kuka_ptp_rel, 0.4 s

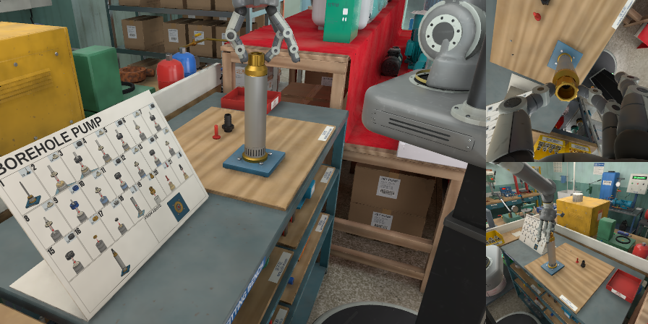R joints 5 11 27 115 -25 68 140, 477 146 326, -3 -2 -100, -68 -73 4, 38, tips 0 -33 176, 30 95 176, 0 28 177, -30 95 176. Torso joints 880. Base. Camera -238 860 546, 65 -60 -47, -68 -73 0

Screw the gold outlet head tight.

PTP_REL {A1 -0.15, A2 0.10, A3 -0.72, A4 -0.17, A5 1.25, A6 0.19, A7 27.05}
GRIP(23.0)
SET_thumb({thumb_x 0.0, thumb_y -6.6, thumb_z 2.0})
SET_middle({middle_x 0.0, middle_y 8.5, middle_z 3.4})
